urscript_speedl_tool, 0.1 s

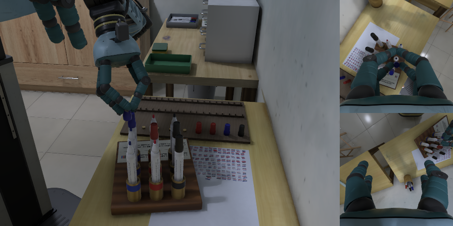R -152 104 292, 0 100 0, 55 0 84, 112, tips 19 -66 131, 19 66 131, -19 66 131, -19 -66 131. L -76 283 503, 22 81 -54, -92 0 -38, 0, tips 19 6 130, 19 -6 130, -19 -13 131, -19 14 131. Base. Camera 1241, 0 51 86, 100 0 0

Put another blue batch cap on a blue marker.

speedl(in_tool([0.000, 0.004, -0.001, 0.00, 0.00, 0.00]), a=5) # right
rq_move(0) # right
set_thumb([0.000, 0.000, 0.000]) # right
set_index([0.000, 0.000, 0.000]) # right
set_middle([0.000, 0.000, 0.000]) # right
set_ring([0.000, 0.000, 0.000]) # right
speedl(in_tool([0.000, 0.000, 0.000, 0.00, 0.00, 0.00]), a=5) # left
rq_move(254) # left
set_thumb([0.000, 0.000, 0.000]) # left
set_index([0.000, 0.000, 0.000]) # left
set_middle([0.000, 0.000, 0.000]) # left
set_ring([0.000, 0.000, 0.000]) # left
set_base([0.000, 0.000, 0.00])
